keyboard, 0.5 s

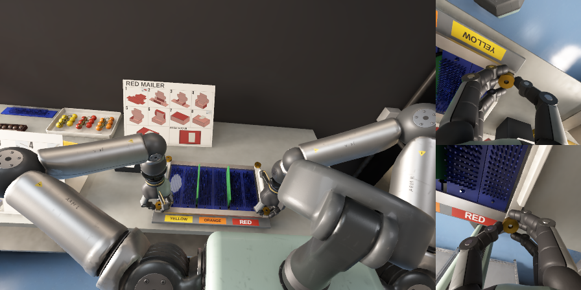R 262 760 479, 1 100 4, 91 -3 42, 22, tips 0 -17 144, 23 10 144, 0 23 148, -23 10 145. L -131 761 476, -1 100 3, -91 1 -42, 23, tips 0 17 144, 23 -9 144, 0 -23 148, -23 -10 144. Base. Camera 806, 7 68 73, 99 -11 0

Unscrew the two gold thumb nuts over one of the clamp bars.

R> d2 r2 w1 e4 z2 thumb 0 -9 2 index 0 1 -1 middle 0 14 4 L> d1 r3 w1 e3 z2 thumb 0 7 2 index 0 2 0 middle 0 -13 3 ring 0 2 0
